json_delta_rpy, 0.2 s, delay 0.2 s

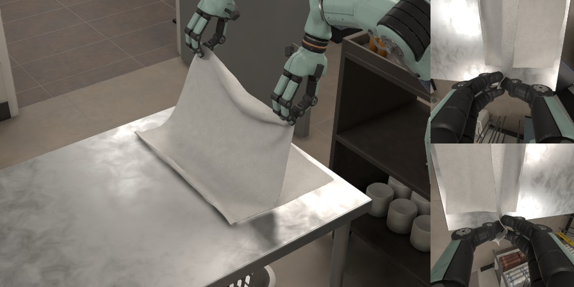R 831 -324 246, 33 24 -91, 64 65 41, 0, tips 0 -9 174, 15 6 173, -15 7 174. L 550 -13 247, 23 23 -95, -67 -67 -32, 0, tips 0 8 174, 15 -7 174, -15 -5 173. Camera 483 1478 1191, 14 -81 -57, -99 -17 0

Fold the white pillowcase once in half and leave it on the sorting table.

{"right": {"position": {"x": 26.0, "y": 23.2, "z": 17.7}, "rotation": {"roll": 0.1, "pitch": -4.6, "yaw": -0.6}}, "left": {"position": {"x": 25.3, "y": 25.1, "z": 22.3}, "rotation": {"roll": -0.2, "pitch": 0.4, "yaw": 0.0}}}
